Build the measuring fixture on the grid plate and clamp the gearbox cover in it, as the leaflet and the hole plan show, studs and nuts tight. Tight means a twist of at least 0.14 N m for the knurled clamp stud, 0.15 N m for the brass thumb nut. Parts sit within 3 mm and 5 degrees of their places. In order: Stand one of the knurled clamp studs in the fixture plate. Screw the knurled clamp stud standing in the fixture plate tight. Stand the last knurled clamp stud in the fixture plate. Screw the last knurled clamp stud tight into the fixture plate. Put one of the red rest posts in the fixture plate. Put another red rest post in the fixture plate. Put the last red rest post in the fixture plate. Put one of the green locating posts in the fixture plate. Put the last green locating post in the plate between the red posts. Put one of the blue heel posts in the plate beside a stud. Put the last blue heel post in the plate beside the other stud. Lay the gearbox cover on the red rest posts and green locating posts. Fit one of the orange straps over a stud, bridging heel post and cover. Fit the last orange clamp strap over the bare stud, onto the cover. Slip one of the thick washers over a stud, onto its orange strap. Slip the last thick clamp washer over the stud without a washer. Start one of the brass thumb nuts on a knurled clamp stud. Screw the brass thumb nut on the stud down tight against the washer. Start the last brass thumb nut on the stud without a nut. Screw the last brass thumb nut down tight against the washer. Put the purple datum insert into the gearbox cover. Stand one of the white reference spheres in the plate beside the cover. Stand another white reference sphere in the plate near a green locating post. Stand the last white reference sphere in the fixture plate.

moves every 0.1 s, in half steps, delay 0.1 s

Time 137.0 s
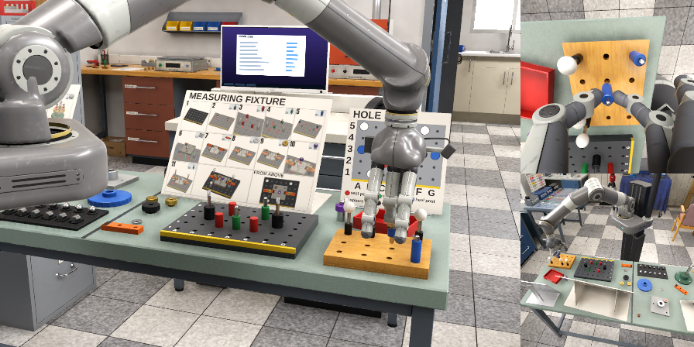C515 R565587519500600500461500408012t500482675i530600674m500517677r470599675e477468520

R416466545497480501500i500498500r500497501
R407488551497478501500
R402500555496478502500i500498501
R399502557496478502500i500497501
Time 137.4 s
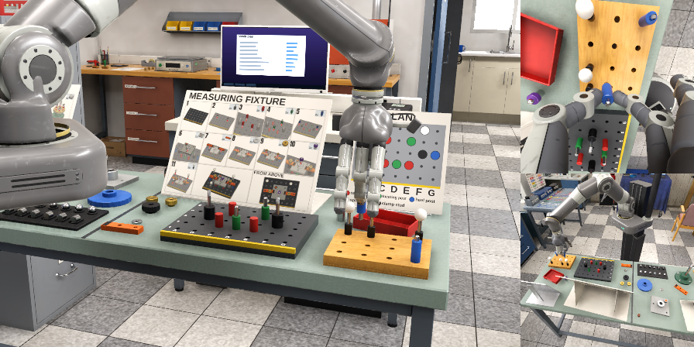C515 R546582529500600499476499403012t500482675i530597675m500517677r470595676e461457524

R400502555496478502500
R405506554499480502500
R424528545499484502500
R447546532499490502500
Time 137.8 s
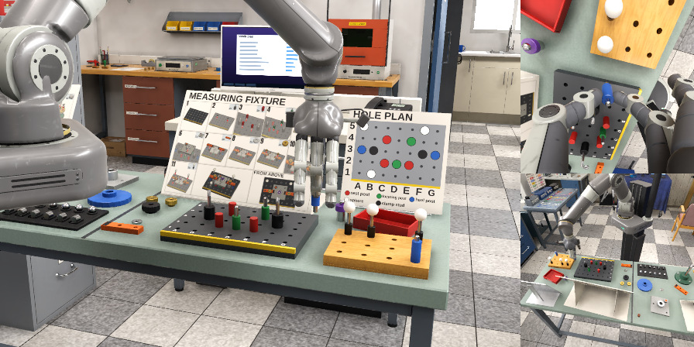C515 R525583541500600497491497400012t500482675i530594676m500517677r470595676e449452528

R472546517
R491534503
R499518497
hold
